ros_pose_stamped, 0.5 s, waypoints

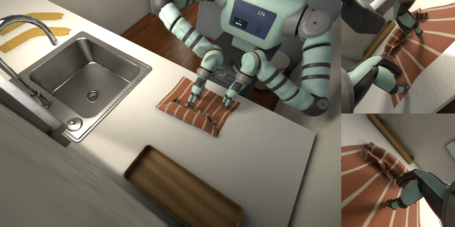R 498 1 930, 14 1 -99, 99 5 14, 48, tips 12 9 105, 18 70 105, 4 70 105. L 406 114 922, 1 0 -100, -100 -5 -1, 31, tips 13 -16 104, 18 -59 105, 4 -61 105. Base. Camera 924 199 1606, -39 -31 -87, -62 78 0
right_pose: {position: {x: 0.4984, y: 0.0011, z: 0.9296}, orientation: {x: 0.688, y: 0.723, z: 0.050, w: 0.047}}
right_gripper: {position: 0.0477}
right_thumb: {thumb_x: 0.0124, thumb_y: 0.0093, thumb_z: 0.1045}
right_index: {index_x: 0.0176, index_y: 0.0696, index_z: 0.1052}
right_middle: {middle_x: 0.0035, middle_y: 0.0695, middle_z: 0.1053}
left_pose: {position: {x: 0.4059, y: 0.1143, z: 0.9220}, orientation: {x: -0.725, y: 0.688, z: -0.004, w: 0.004}}
left_gripper: {position: 0.0314}
left_thumb: {thumb_x: 0.0126, thumb_y: -0.0163, thumb_z: 0.1038}
left_index: {index_x: 0.0179, index_y: -0.0592, index_z: 0.1050}
left_middle: {middle_x: 0.0035, middle_y: -0.0614, middle_z: 0.1049}
base: {forward: 0.0000, left: 0.0000, turn_left: 0.000}

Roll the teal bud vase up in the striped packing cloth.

right_pose: {position: {x: 0.4399, y: -0.0614, z: 0.9438}, orientation: {x: 0.689, y: 0.725, z: 0.014, w: 0.015}}
right_gripper: {position: 0.0481}
right_thumb: {thumb_x: 0.0122, thumb_y: 0.0089, thumb_z: 0.1046}
right_index: {index_x: 0.0178, index_y: 0.0689, index_z: 0.1052}
right_middle: {middle_x: 0.0034, middle_y: 0.0699, middle_z: 0.1056}
left_pose: {position: {x: 0.4062, y: 0.1143, z: 0.9187}, orientation: {x: -0.726, y: 0.688, z: -0.004, w: 0.005}}
left_gripper: {position: 0.0312}
left_thumb: {thumb_x: 0.0125, thumb_y: -0.0163, thumb_z: 0.1047}
left_index: {index_x: 0.0179, index_y: -0.0596, index_z: 0.1051}
left_middle: {middle_x: 0.0035, middle_y: -0.0618, middle_z: 0.1050}
base: {forward: 0.0000, left: 0.0001, turn_left: 0.000}
